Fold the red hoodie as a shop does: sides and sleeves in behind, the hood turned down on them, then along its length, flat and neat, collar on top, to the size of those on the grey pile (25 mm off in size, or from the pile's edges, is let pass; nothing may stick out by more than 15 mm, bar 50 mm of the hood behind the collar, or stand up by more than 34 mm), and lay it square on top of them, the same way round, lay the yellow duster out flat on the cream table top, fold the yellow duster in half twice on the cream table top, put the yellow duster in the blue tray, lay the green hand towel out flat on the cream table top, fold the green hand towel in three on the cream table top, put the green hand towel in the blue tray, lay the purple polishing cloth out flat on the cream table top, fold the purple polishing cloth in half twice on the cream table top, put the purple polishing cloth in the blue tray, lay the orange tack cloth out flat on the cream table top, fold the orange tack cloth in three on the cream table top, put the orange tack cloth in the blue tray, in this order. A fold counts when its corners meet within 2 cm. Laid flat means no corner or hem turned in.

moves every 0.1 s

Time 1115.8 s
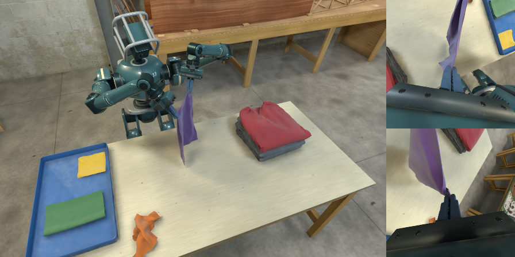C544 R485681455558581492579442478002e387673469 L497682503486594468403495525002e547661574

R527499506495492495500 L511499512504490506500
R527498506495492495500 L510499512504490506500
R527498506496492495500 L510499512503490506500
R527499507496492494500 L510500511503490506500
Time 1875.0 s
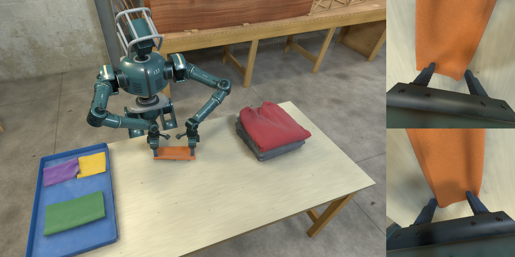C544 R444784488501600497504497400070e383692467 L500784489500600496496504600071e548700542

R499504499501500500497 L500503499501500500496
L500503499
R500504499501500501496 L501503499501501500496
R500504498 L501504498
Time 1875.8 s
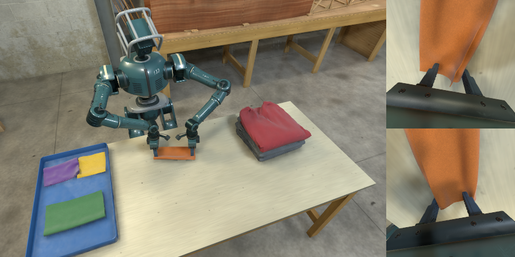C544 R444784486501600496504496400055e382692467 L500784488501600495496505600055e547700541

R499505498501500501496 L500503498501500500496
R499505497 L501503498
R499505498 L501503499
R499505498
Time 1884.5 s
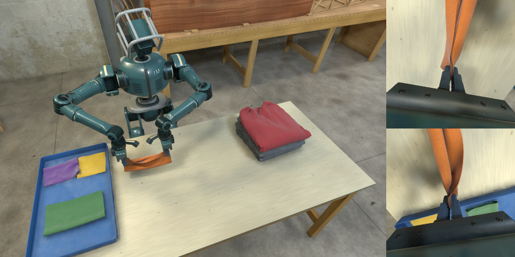C544 R410752438503600493529493405005e343678474 L465751453502600492470508595006e515686512

R482500484499498500500 L480500490499498499500
R482500484499498500500 L481500489499497499500
R483500485499498500500 L483501490
R490499491 L489500494500499500500
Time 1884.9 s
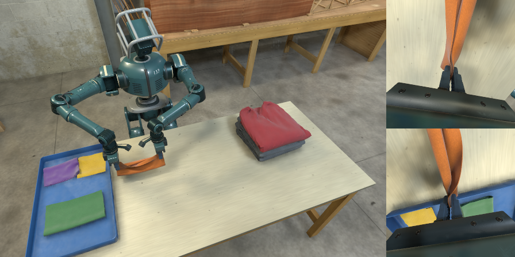C544 R402752431503600492532491406005e339680475 L456751449503600491467509594006e506687508

R497500497
hold
R500500500
hold
hold
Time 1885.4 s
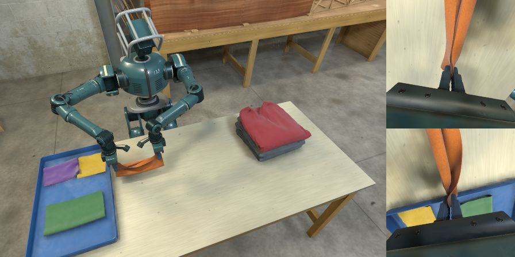C544 R402752430503600492533491406005e339680475 L455751448503600491467509594006e505687508

R500499500
hold
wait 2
B500499500
B500497500
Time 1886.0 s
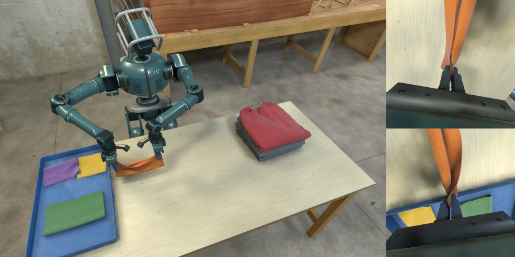C544 R401752430503600492533491406005e339680475 L455751448503600491467509594006e505687508

B500493500
B500490500
B500486500
B500483500
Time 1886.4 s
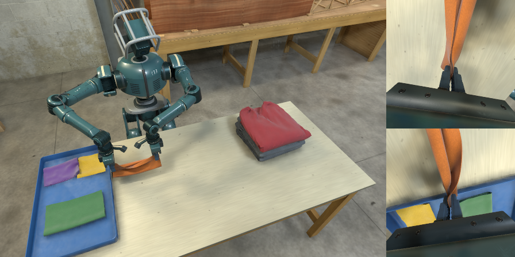C544 R398752429503600492533491406005e335680474 L452751447503600491467509594006e501687506

B500480500
B500477500
B500474500
B500471500
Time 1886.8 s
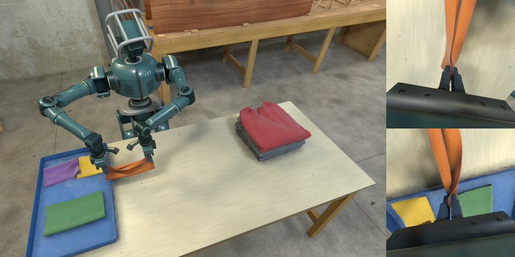C544 R388752426503600492533491406005e325680471 L442751443503600491467509594006e491687503

B500469500
B500467500
B500466501
B501465501
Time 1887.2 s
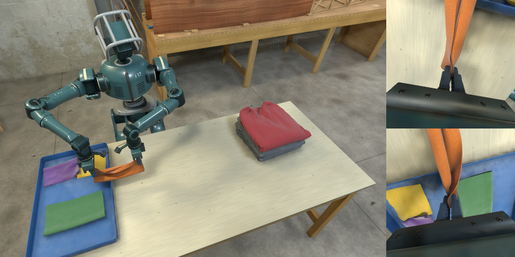C544 R374752421503600492533491406005e312680466 L428751439503600491467509594006e478687498

B501464500
B500463500
B500462500
B500462500
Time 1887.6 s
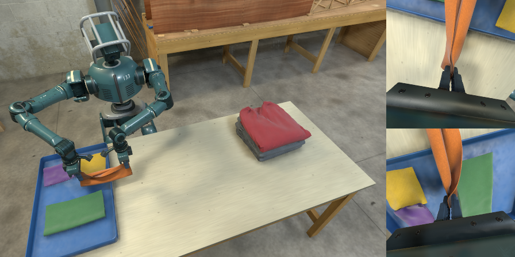C544 R359752415503600492533491406005e296680460 L413751433503600491467509594006e462687492

B500462500
B500463500
B500464500
B500465500
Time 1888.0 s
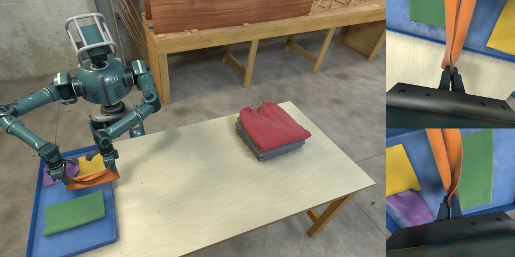C544 R343752409503600492533491406005e281680454 L397751427503600491467509594006e446687487

B500466500
B500468500
B500471500
B500474501
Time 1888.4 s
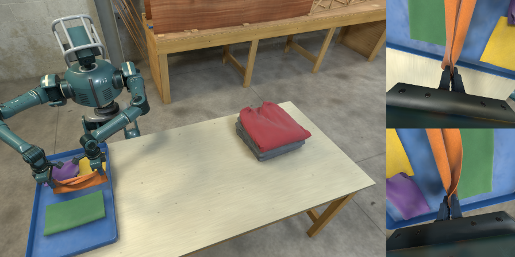C544 R331752405503600492533491406005e267680450 L385751423503600491467509594006e433687482

B500476501
B500478500
B500481500
B500485500
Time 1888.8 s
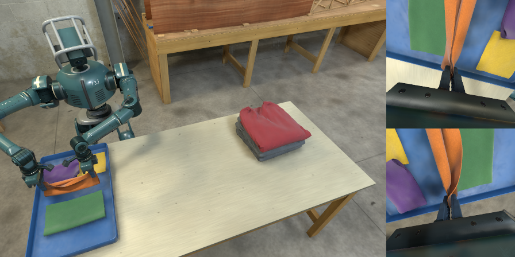C544 R320752401503600492533491406005e258680446 L374751419503600491467509594006e424687479

B500489500
B500492500
B500495500
hold
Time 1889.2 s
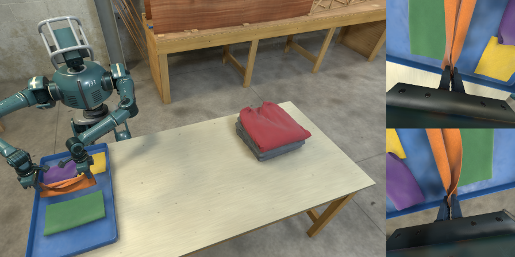C544 R317752400503600492533491406005e254680445 L371751418503600491467509594006e420687478

hold
R501510501 L501511501
R501520502 L502522502
R502524502 L502525502
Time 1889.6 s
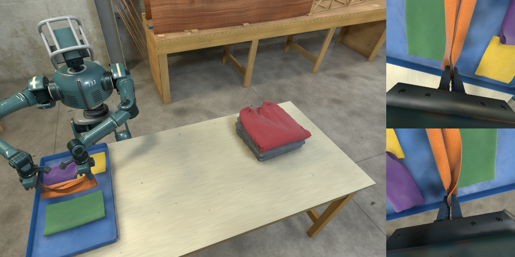C544 R317756400503600492533491406005e255681444 L371756419503600491467509594006e420690478

R503523503 L502524502
R503523503 L501524502
R502523502 L501523501500501500500
R501519501 L500519501
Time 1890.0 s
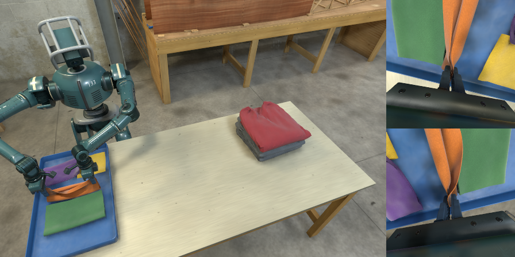C544 R318766402503600492533491406005e257686443 L372766419503600492467509594006e420695478

R500515500 L500515502
R500514501 L500513502
R499513501 L500513502
R499512502 L499512503
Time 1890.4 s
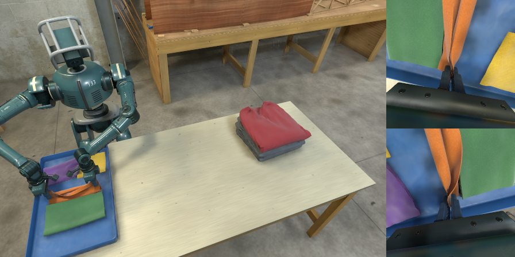C544 R318773402503600492533491406005e258689442 L372773420503600492467509594006e420699478

R498510504501500500500 L498511505501500501500
R498510506 L498510505
R498510506501500500500 L499510504501499500500
R498508504 L499508504501499500500
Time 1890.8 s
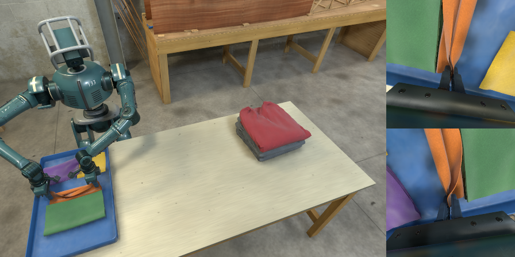C544 R318778404503600493533493406005e257691442 L371778422503600493467508594006e420701478

R499506503501500501500 L499506504501500500500
R499505503 L499505503
R499505503 L499505503501500500500
R499505503501500500500e501499499 L499505503
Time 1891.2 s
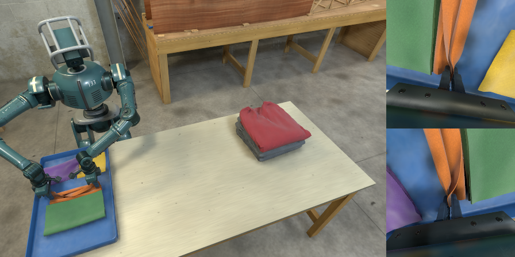C544 R317780405502600494533494406005e258692442 L370780424503600494467506594006e419703478

R499504503 L499504502501500501500
R500503501
L500501500
hold
hold
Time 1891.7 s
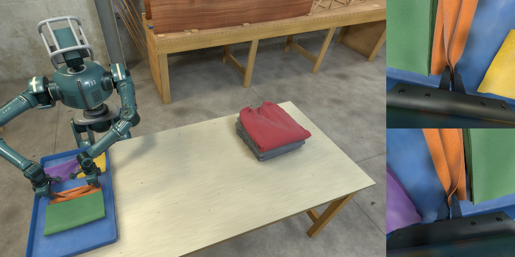C544 R317781406502600495533494406006e258691442 L370781424502600495467505594006e419704478

R499502502502500501514 L500500501501500500515
R499502503 L500500502502500500514
R499501502502500501500 L499500503502500500500
R499500502503500501500 L499500503502500501500
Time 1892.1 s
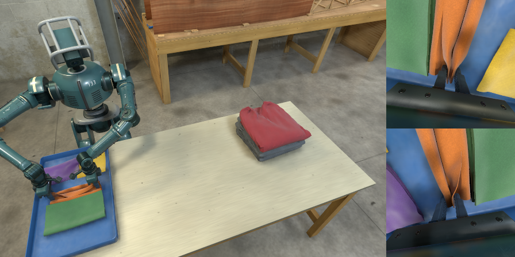C544 R317781407501600497533497406020e259692442 L370781425502600497467503594020e419704478

R499500502503500501500 L499500503502500501500
R500500503502499501540 L500500503502500501540
R499499504503500501540 L499499504503500501540
R499499505504500501540 L499499504504500501540
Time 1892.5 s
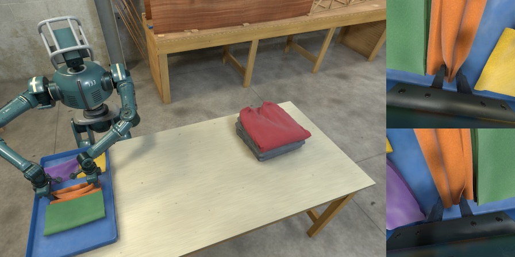C544 R316781408499600502533502406037e259692442 L370781426500600501467499594030e419704478

R499499504504500501540 L498499504504500501540
R499499504503500501534 L498499505504500501540
R499498505503500501500 L498499505503500501532
R499498505504500501500 L498499505503500501500
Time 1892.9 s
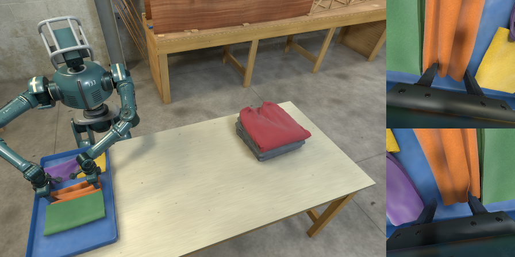C544 R316781410498600507533507406073e260692442 L369781428498600506467493594066e419705478

R499498504504500501500 L499498504504500501500
R499499504504500501500 L499498504504500501500
R498499504504500501500 L498499504504500502500
R498498504504500502500 L498499504504500501500
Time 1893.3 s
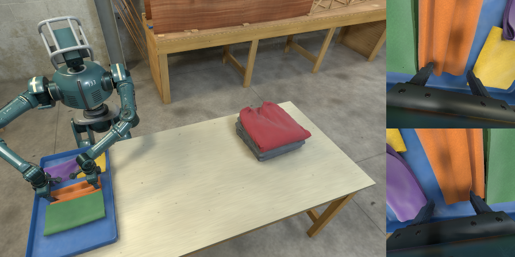C544 R315780412496599513533514407080e260692441 L368780430496599512467487594080e418705478

R499498504503500502500 L499499505503500501500
R499498504503500501500 L499498505503500501500
R498498504504500501500 L499498504504500501500
R498499504504500501500 L498499504504500501500
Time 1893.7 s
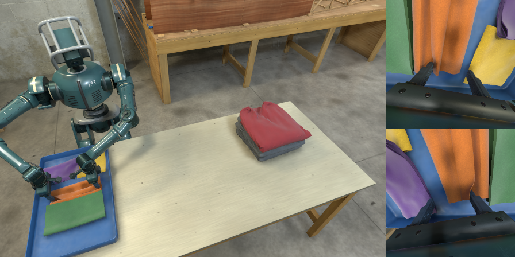C544 R314779414494598518533520407080e261692441 L368779432495598518467482593080e418706478

L499500502502500501500
R500500501
L500500500
hold
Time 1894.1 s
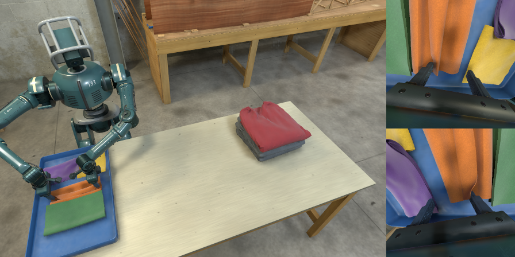C544 R314779415493598520532521408080e262692441 L367779433494598519468480592080e417706478

L500500501
R499499502 L499499503
R499498503 L498497504
R498497504 L498496505
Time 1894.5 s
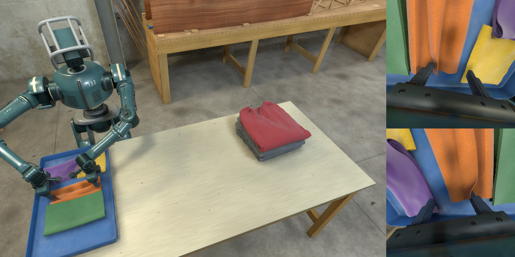C544 R314778415493598520532521408080e261692441 L367779434494598519467480592080e418706478

R498497505 L499497505
R499497504 L499498505
R499498504 L498498505
R498499505 L498498505
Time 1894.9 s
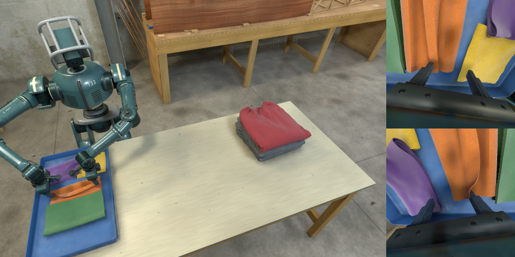C544 R313777417493598520532521408080e259691442 L366778436494598519467480592080e420705479

R498500506 L498499506
R498500506 L498500506
R499500505 L498500505
R499500505 L498500505
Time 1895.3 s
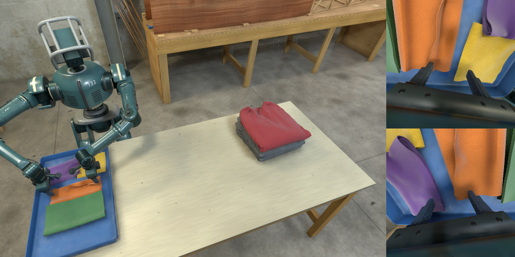C544 R312777420493598520532521408080e257691443 L365777439494598519467480592080e421705479

R499500506 L498500506
R498500505 L498500506
R498500504 L499500505
R499500503
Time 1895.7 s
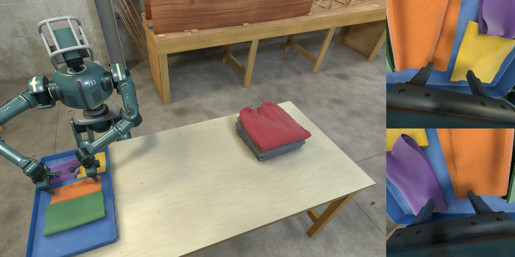C544 R312777422493598520532521408080e256691443 L364777441494598519467480592080e422704479

L500500501
hold
hold
R500497499498500500495 L500496500499500500495
R500493499496500499500 L500492499497500499500
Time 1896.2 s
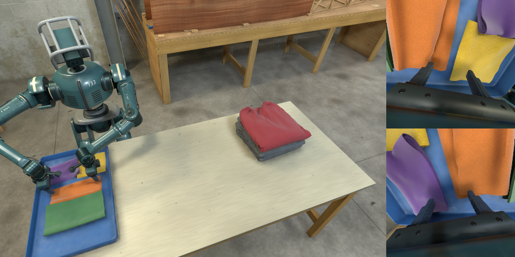C544 R311777422493598519532520408076e255690443 L364777441494598519467480592080e423704480

R500491499495500498500 L500491499496500499500
R501492498495500498475 L500493498496500499489
R501494496495500498500 L502496495495500498500
R501496494495500498500e497494502 L503499493494500498500
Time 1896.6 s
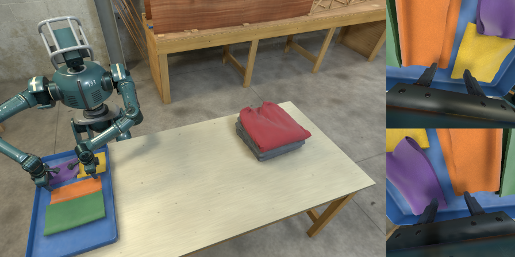C544 R312773421496599511533512406058e252689445 L365774440496599512467488594064e424701480

R501497493495500499500 L503500492494500498500
R501498494495500499500 L503500492494500498500
R501498494495500498500 L503500492494500498500
R501497493495500498500 L503500491494500498500
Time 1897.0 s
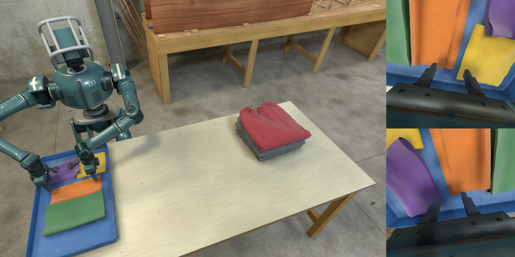C544 R312772418498600505533505406050e251687446 L366774437499600504467496594064e425700480

R502497493494500498500 L504500491493500498500
R502497494495500498500 L504500492494500498500
R501498496497500499500 L502500495497500499500
hold
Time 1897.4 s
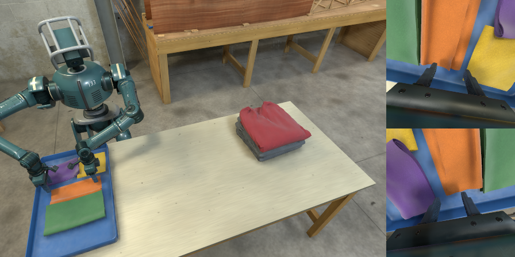C544 R313771416501600497533496406050e250687447 L367773433502600495467506594064e425699480

L500500500
hold
L500501500499500500503
L500504501497500499500
L501507502496500498496
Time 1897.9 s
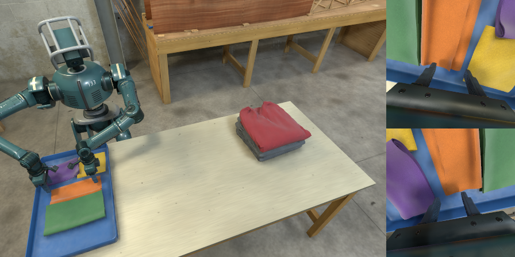C544 R313771415501600496533496406050e250686447 L367774434503600492467508594067e425699480

L501509501495500498500
L500509501495500498500
L501507501
L500505500
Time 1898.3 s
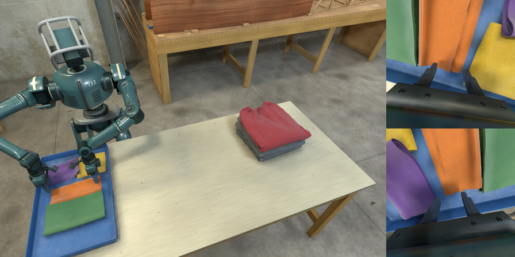C544 R313771415501600496533496406050e250686447 L368778434505599486467515593063e425699480

L501504500
L500504500
L500505500
L500505500
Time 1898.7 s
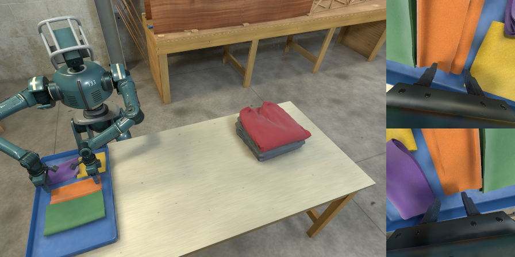C544 R313771415501600496533496406050e250686447 L368780434505599487467514593063e425701480

hold
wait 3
L500500500
L500501500
hold
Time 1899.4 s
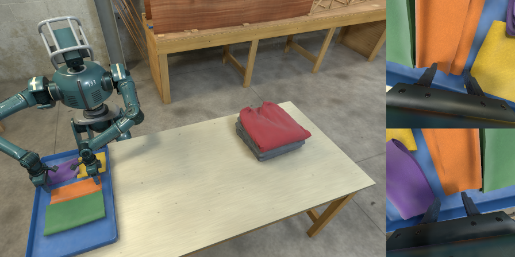C544 R313771415501600496533496406050e250686447 L368781434505599486467514593063e425701480

L500501500
L500501500
L500501500
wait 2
L500501499
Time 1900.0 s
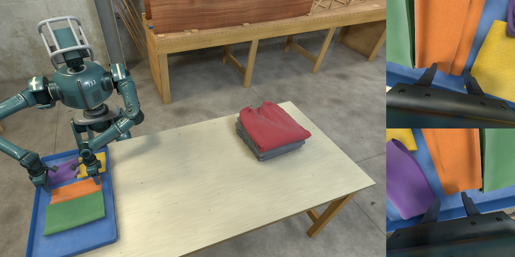C544 R313771415501600496533496406050e250686447 L368781434505599487467514593063e425701480

L500502499
hold
L500501501
L500501501
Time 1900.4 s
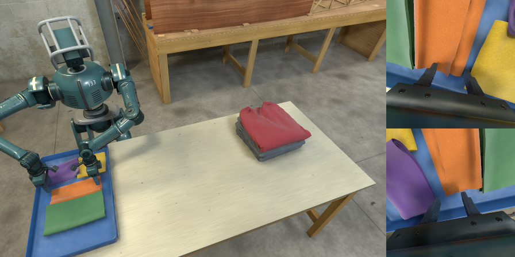C544 R313771415501600496533496406050e250686447 L368782434505599487467514593063e425702480

L500502500
L500502500
L499502500
hold
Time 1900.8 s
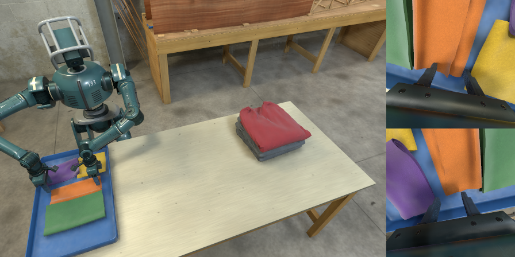C544 R313771415501600496533496406050e250686447 L368782434505599487467514593063e424702480

L500500500
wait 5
L499497500501500501497
L499494500501500501507
L500492500501500500500
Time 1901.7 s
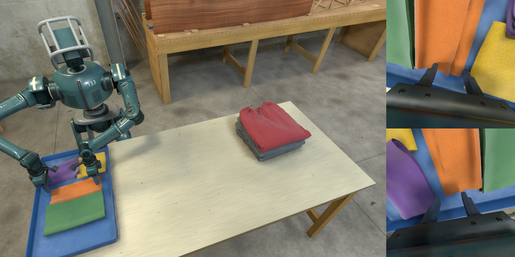C544 R313771415501600496533496406050e250686447 L368781434504599487467513594060e425702480

L500493501502500501495
L500496499
L501499497501500500500
L501501498
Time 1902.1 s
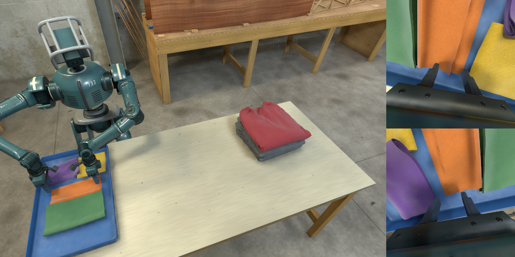C544 R313771415501600496533496406050e250686447 L368779433504599489467511594055e425701480

L500501498501500500500
L500503499
L500504500
L500505500
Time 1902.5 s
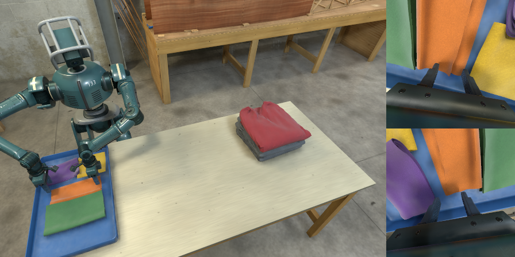C544 R313771415501600496533496406050e250686447 L368781433504599490467510594055e424702480

L500505500
L500505500
L500504500500500500486
L499502501
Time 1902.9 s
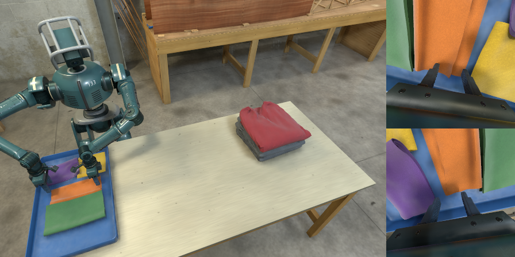C544 R313771415501600496533496406050e250686447 L368782433504599490467510594054e424703480

L499501502499500500500
L499500503
hold
L500500502499500500500
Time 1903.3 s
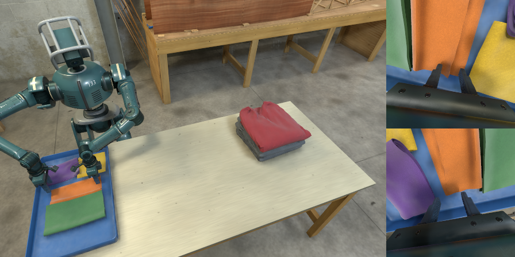C544 R313771415501600496533496406050e250686447 L367783434504599489467511594041e424703480

L499500503499500500489
L499500503
L500500502
L500500502
